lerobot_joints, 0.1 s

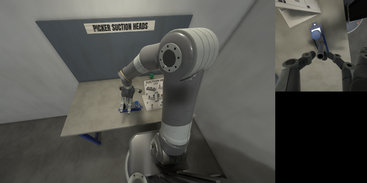R joints 1 16 26 124 -23 49 -141, 453 164 160, 0 0 -100, -94 33 0, 35, tips 0 -30 175, 30 123 159, 0 28 178, -30 122 159. Torso joints 776. Base. Head -7 52. Camera 15 148 819, 62 -8 -78, -12 -99 0
{"j1.pos": 1.2, "j2.pos": 16.2, "j3.pos": 26.4, "j4.pos": 124.1, "j5.pos": -23.5, "j6.pos": 48.5, "j7.pos": -140.8, "grip.pos": 23, "thumb_x.pos": 0.0, "thumb_y.pos": -29.8, "thumb_z.pos": 175.4, "index_x.pos": 30.3, "index_y.pos": 122.6, "index_z.pos": 158.9, "middle_x.pos": 0.0, "middle_y.pos": 28.1, "middle_z.pos": 178.1, "ring_x.pos": -30.3, "ring_y.pos": 122.1, "ring_z.pos": 159.3, "t1.pos": 776.3, "forward.pos": 0.0, "left.pos": 0.0, "turn_left.pos": 0.0, "pan.pos": -7.0, "tilt.pos": 51.5}

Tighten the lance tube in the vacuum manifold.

{"j1.pos": 1.2, "j2.pos": 16.2, "j3.pos": 26.4, "j4.pos": 124.1, "j5.pos": -23.5, "j6.pos": 48.5, "j7.pos": -140.8, "grip.pos": 23, "thumb_x.pos": 0.0, "thumb_y.pos": -30.0, "thumb_z.pos": 175.3, "index_x.pos": 30.3, "index_y.pos": 124.8, "index_z.pos": 156.5, "middle_x.pos": 0.0, "middle_y.pos": 27.9, "middle_z.pos": 178.2, "ring_x.pos": -30.3, "ring_y.pos": 124.8, "ring_z.pos": 156.7, "t1.pos": 776.3, "forward.pos": 0.0, "left.pos": 0.0, "turn_left.pos": 0.0, "pan.pos": -6.9, "tilt.pos": 51.5}
